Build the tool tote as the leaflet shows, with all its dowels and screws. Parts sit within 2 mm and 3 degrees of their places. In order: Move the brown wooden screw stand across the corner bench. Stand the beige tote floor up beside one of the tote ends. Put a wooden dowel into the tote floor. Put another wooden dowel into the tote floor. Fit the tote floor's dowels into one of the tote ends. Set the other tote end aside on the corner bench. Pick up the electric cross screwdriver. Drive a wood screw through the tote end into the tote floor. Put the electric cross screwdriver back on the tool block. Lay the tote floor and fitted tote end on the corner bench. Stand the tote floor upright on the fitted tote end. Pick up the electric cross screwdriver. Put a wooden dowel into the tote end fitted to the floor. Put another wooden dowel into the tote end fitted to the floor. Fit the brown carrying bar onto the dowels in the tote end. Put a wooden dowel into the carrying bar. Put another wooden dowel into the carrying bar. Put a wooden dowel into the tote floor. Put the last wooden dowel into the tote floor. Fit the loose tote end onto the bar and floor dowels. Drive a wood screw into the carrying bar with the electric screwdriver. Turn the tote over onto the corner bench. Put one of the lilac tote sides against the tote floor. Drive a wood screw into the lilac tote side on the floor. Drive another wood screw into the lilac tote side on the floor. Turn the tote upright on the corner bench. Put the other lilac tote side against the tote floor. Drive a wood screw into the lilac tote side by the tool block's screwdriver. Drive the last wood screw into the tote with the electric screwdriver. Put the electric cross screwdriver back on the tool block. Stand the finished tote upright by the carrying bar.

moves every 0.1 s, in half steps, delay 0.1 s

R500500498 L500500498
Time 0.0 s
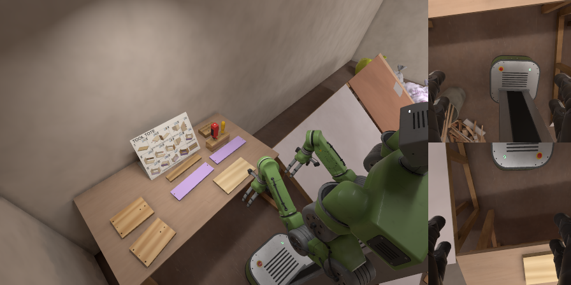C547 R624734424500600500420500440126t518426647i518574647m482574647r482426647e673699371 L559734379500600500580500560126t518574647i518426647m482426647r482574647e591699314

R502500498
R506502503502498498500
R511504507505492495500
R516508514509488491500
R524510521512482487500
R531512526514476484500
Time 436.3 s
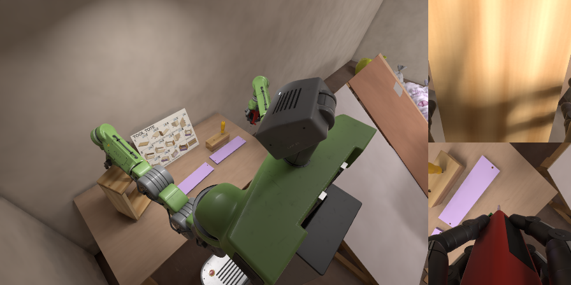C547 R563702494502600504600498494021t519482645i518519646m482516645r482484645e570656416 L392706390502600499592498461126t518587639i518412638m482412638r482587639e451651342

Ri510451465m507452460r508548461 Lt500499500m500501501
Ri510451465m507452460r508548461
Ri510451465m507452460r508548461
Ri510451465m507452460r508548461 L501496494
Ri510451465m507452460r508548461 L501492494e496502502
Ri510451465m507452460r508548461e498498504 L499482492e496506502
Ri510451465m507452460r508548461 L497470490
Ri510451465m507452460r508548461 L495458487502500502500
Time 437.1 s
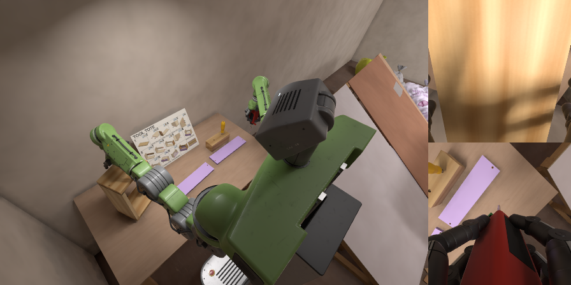C547 R563702494502600503600498494021t519482645i518519646m482516645r482484645e570656416 L392705390502600499592498461126t518587638i518413638m482413638r482587638e450652342

Ri510451465m507452460r508548461 L495456487
Ri510451465m507452460r508548461 L497464488500500502500
Ri510451465m507452460r508548461 L497474492
Ri510451465m507452460r508548461
Ri510451465m507452460r508548461
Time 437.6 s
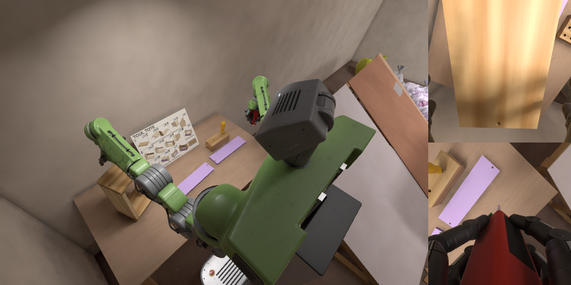C547 R563702494502600504600498494021t519482645i518519646m482516645r482484645e570656416 L390695388500600500592500461126t518587638i518413638m482413638r482587638e450647341

Ri510451465m507452460r508548461
Ri510451465m507452460r508548461
Ri510451465m507452460r508548461
Ri510451465m507452460r508548461
Ri510451465m507452460r508548461 L503498494
Ri510451465m507452460r508548461
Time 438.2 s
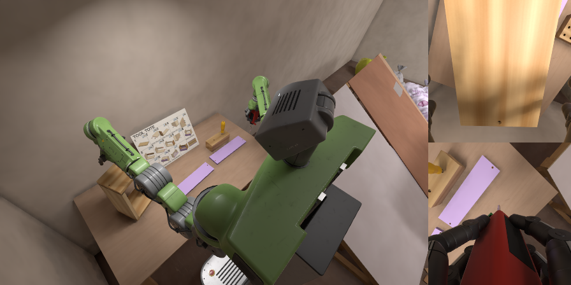C547 R563702494502600503600498494021t519482645i518519646m482516645r482484645e570656416 L390695388500600499592499461126t518587638i518413638m482413638r482587638e450647341

Ri510451465m507452460r508548461
Ri510451465m507452460r508548461 L502500496
Ri510451465m507452460r508548461
Ri510451465m507452460r508548461 Lt500501500m500501501r500499501
Ri510451465m507452460r508548461 Lt500497503i500505504m500505504r500494504
Ri510451465m507452460r508548461 Lt500496503m500506504
Ri510451465m507452460r508548461 Lt500495504i500505504m500507504r500494504
Ri510451465m507452460r508548461 Lt500495503i500507504m500507504r500494503
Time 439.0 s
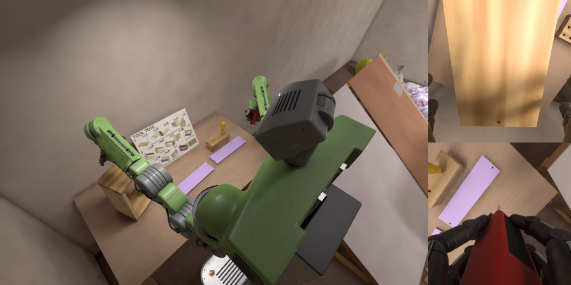C547 R563702494502600503600498494021t519482645i518519646m482516645r482484645e570656416 L390695387500600499592499461126t518586640i518414640m482415640r482585640e450647341

Ri510451465m507452460r508548461 Lt500496502i500508504m500506503r500494503
Ri510451465m507452460r508548461 Lt500496502i500508504m500505503r500495503
Ri510451465m507452460r508548461 Lt500497502i500506503m500505503
Ri510451465m507452460r508548461 Lt500497502i500505502m500504502r500496502
Ri510451465m507452460r508548461 Lt500496502i500504500m500505501r500495501
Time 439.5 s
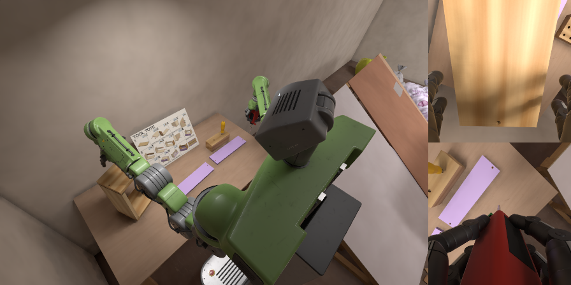C547 R563702494502600503600498494021t519482645i518519646m482516645r482484645e570656416 L390695387500600499592499461126t518579644i518425646m482424646r482577645e450647341

Ri510451465m507452460r508548461 Lt500496502i500505500m500505500r500495501
Ri510451465m507452460r508548461 Lt500495501i500504500m500504500r500495500
Ri510451465m507452460r508548461 Lt500495501i500505500m500504500r500495500
Ri510451465m507452460r508548461 Lt500495500i500505500m500504500r500495500
Ri510451465m507452460r508548461 Lt500495500i500504500m500504500r500495500
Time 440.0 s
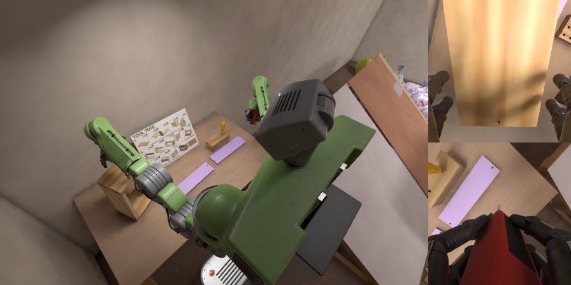C547 R563702494502600503600498494021t519482645i518519646m482516645r482484645e570656416 L390695387500600499592499461122t518571647i518433647m482432647r482568647e450647341

Ri510451465m507452460r508548461 Li500504500m500504500r500495500
Ri510451465m507452460r508548461 Lt500496500i500504500m500504500r500495500
Ri510451465m507452460r508548461 Lt500496500i500504500m500504500r500495500
Ri510451465m507452460r508548461 Lt500496500i500504500m500504500r500495500
Ri510451465m507452460r508548461 Lt500496500i500504500m500504500r500495500
Ri510451465m507452460r508548461 Lt500496500i500504500m500504500r500495500
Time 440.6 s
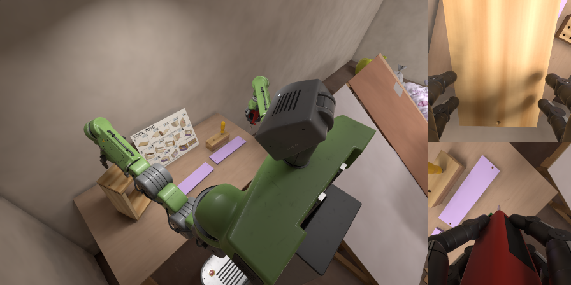C547 R563702494502600503600498494021t519482645i518519646m482516645r482484645e570656416 L390695387500600499592499461106t518563647i518441647m482440647r482559647e450647341

Ri510451465m507452460r508548461 Lt500496500i500504500m500504500r500495500
Ri510451465m507452460r508548461 Lt500496500i500504500m500504500r500495500
Ri510451465m507452460r508548461 Lt500497500i500505500m500504500r500495500
Ri510451465m507452460r508548461 Lt500496500i500505500m500504500r500495500
Ri510451465m507452460r508548461 Lt500496500i500505500m500504500r500495500
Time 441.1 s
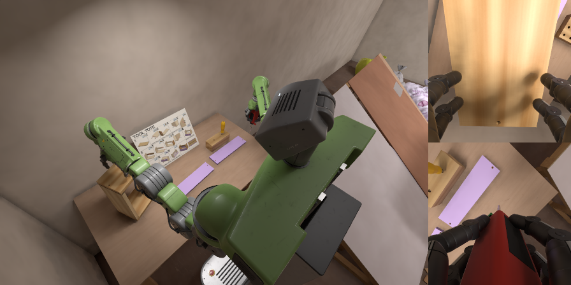C547 R563702494502600503600498494021t519482645i518519646m482516645r482484645e570656416 L390695387500600499592499461094t518557647i518447647m482445647r482552647e450647341

Ri510451465m507452460r508548461 Lt500496500i500505500m500504500r500495500
Ri510451465m507452460r508548461 Lt500496500i500505500m500504500r500495500
Ri510451465m507452460r508548461 Lt500496500i500505500m500504500r500495500
Ri510451465m507452460r508548461 Lt500496500i500505500m500504500r500495500
Ri510451465m507452460r508548461 Lt500496500i500505500m500504500r500495500
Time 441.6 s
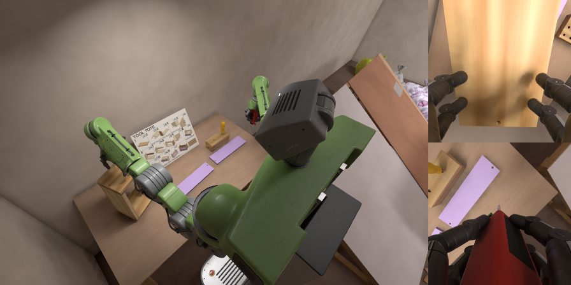C547 R563702494502600503600498494021t519482645i518519646m482516645r482484645e570656416 L390695387500600499592499461081t518551647i518454647m482451647r482545647e450647341

Ri510451465m507452460r508548461 Lt500496500i500505500m500504500r500495500
Ri510451465m507452460r508548461 Lt500496500i500505500m500505500r500495500
Ri510451465m507452460r508548461 Lt500496500i500505500m500505500r500495500
Ri510451465m507452460r508548461 Lt500496500i500505500m500505500r500495500
Ri510451465m507452460r508548461 Lt500496500i500505500m500505500r500495500
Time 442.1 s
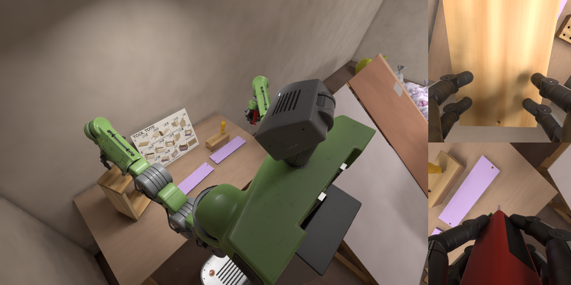C547 R563702494502600503600498494021t519482645i518519646m482516645r482484645e570656416 L390695387500600499592499461069t518545647i518460647m482456647r482538647e450647341

Ri510451465m507452460r508548461 Lt500495500i500505500m500505500r500495500
Ri510451465m507452460r508548461 Lt500495500i500505500m500505500r500495500
Ri510451465m507452460r508548461 Lt500495500i500505500m500505500r500495500
Ri510451465m507452460r508548461 Lt500495500i500505500m500505500r500495500
Ri510451465m507452460r508548461 Lt500495500i500505500m500505500r500495500
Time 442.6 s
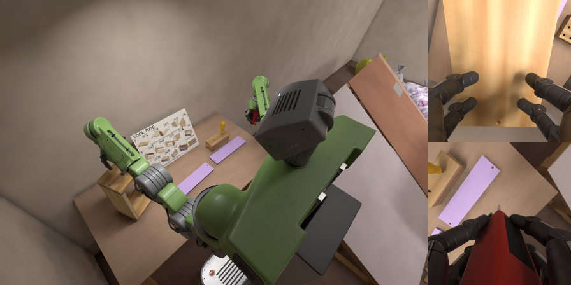C547 R563702494502600503600498494021t519482645i518519646m482516645r482484645e570656416 L390695387500600499592499461054t518538647i518468647m482464647r482531647e450647341

Ri510451465m507452460r508548461 Lt500495500i500505500m500505500r500495500
Ri510451465m507452460r508548461 Lt500495500i500505500m500505500r500495500
Ri510451465m507452460r508548461 Lt500495500i500505500m500505500r500495500
Ri510451465m507452460r508548461 Lt500494500i500505500m500506500r500495500
Ri510451465m507452460r508548461 Lt500494500i500505500m500506500r500495500
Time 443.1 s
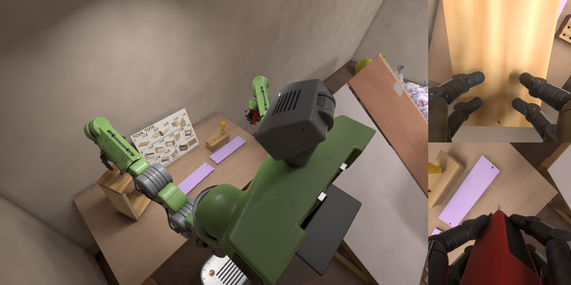C547 R563702494502600503600498494021t519482645i518519646m482516645r482484645e570656416 L390695387500600499592499461039t518530647i518475647m482471647r482524647e450647341

Ri510451465m507452460r508548461 Lt500494500i500505500m500506500r500495500
Ri510451465m507452460r508548461 Lt500494500i500505500m500506500r500495500
Ri510451465m507452460r508548461 Lt500494500i500505500m500506500r500495500
Ri510451465m507452460r508548461 Lt500494500i500505500m500506500r500495500
Ri510451465m507452460r508548461 Lt500494500i500505500m500506500r500495500
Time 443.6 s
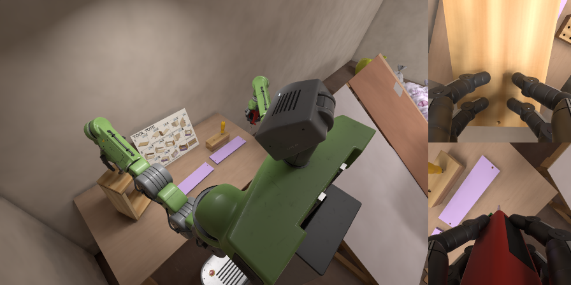C547 R563702494502600503600498494021t519482645i518519646m482516645r482484645e570656416 L390695387500600499592499461023t518521647i518482647m482480647r482517647e450647341

Ri510451465m507452460r508548461 Lt500494500i500505500m500506500r500495500
Ri510451465m507452460r508548461 Lt500494500i500505500m500506500r500495500
Ri510451465m507452460r508548461 Lt500494500i500505500m500506500r500495500
Ri510451465m507452460r508548461 Lt500494500i500506500m500506500r500495500
Ri510451465m507452460r508548461 Lt500494500i500506500m500506500r500495500
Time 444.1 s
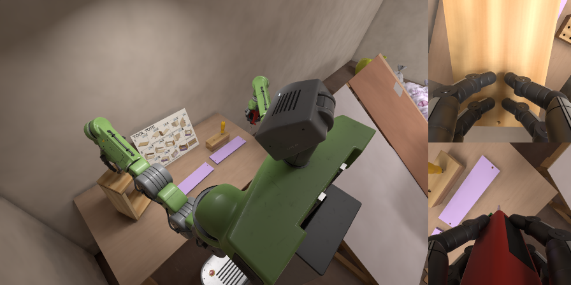C547 R563702494502600503600498494021t519482645i518519646m482516645r482484645e570656416 L390695387500600499592499461007t518511647i518489647m482488647r482510647e450647341

Ri510451465m507452460r508548461 Lt500494500i500506500m500506500r500495500
Ri510451465m507452460r508548461 Lt500498499i500502499m500503499r500498499
Ri510451465m507452460r508548461 Lt500488494i500517491m500518491r500483491
Ri510451465m507452460r508548461 Lt500475485i500535477m500535477r500465477
Ri510451465m507452460r508548461 L500508496t500465475i500547460m500547460r500453460
Ri510451465m507452460r508548461 L500522496t500465473i500547457m500547457r500453457
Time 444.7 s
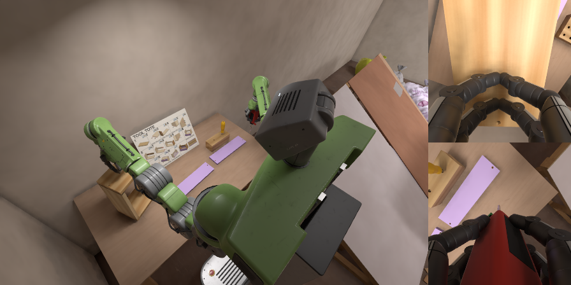C547 R563702494502600503600498494021t519482645i518519646m482516645r482484645e570656416 L390695387500600500592499461000t518504646i518495646m482494646r482504646e450647341

Ri510451465m507452460r508548461 L501532494i500547458r500454458
Ri510451465m507452460r508548461 L501534494
Ri510451465m507452460r508548461 L500530496m500547458
Ri510451465m507452460r508548461 L502530496
Ri510451465m507452460r508548461 L502542496
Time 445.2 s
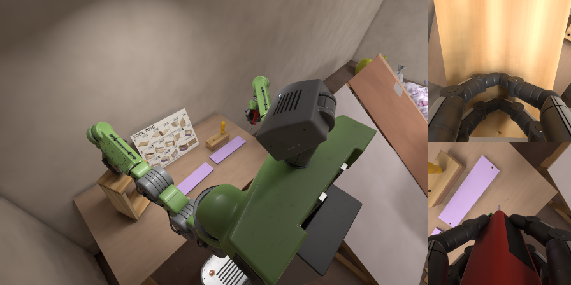C547 R563702494502600504600498494021t519482645i518519646m482516645r482484645e570656416 L390701387500600500592500461000t518503645i518495645m482495645r482503645e450651341

Ri510451465m507452460r508548461 L500552496
Ri510451465m507452460r508548461 L500562496
Ri510451465m507452460r508548461 L500572496
Ri510451465m507452460r508548461 L500582496t501467475
Ri510451465m507452460r508548461 L500592496
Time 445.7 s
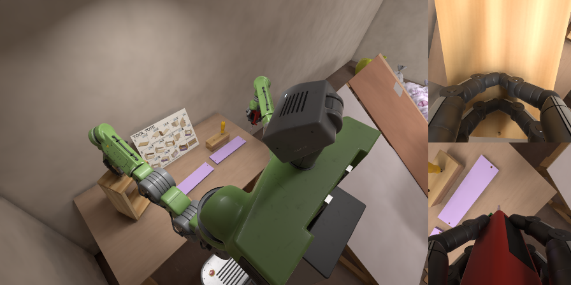C547 R564702493501600504600499494021t519482645i518519646m482516645r482484645e569656416 L390702387497600502592503460000t518503645i518495645m482495645r482503645e450653341

Ri510451465m507452460r508548461 L500602496
R485500504i510451465m507452460r508548461 L485508504498500498500
Ri510451465m507452460r508548461 Li500547459m500546460
Ri510451465m507452460r508548461 L485508506m500547459
Ri510451465m507452460r508548461 Lt500467475
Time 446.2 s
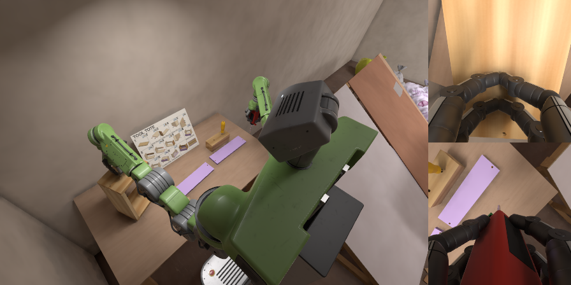C547 R562702494502600503600498494021t519482645i518519646m482516645r482484645e569656416 L388702389497600501592503460000t519504645i518495645m482495645r482503645e450652341

Ri510451465m507452460r508548461
Ri510451465m507452460r508548461
Ri510451465m507452460r508548461
Ri510451465m507452460r508548461 L502506502
Ri510451465m507452460r508548461e498496502 L511500511500500498500e501508510
